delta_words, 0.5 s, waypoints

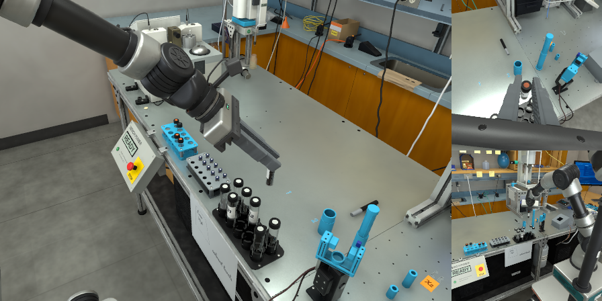R 105 412 524, 73 68 0, -2 1 -100, 18. Camera 667, 1 60 80, 100 -2 0

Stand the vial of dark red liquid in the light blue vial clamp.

R right 42 up 2 near 100 cw 15 close 8
